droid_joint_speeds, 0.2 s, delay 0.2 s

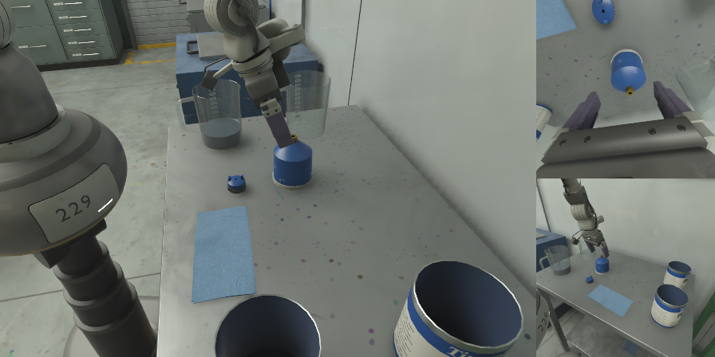R joints -43 33 -1 126 -21 2 24, 375 310 134, 27 22 -94, -63 77 0, 94. Torso joints 270. Camera 688 -191 465, -45 65 -61, 83 55 -3

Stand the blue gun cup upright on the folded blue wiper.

[-0.15, 0.26, -0.12, -0.12, 0.04, -0.14, 0.04, 0.00, 0.000]
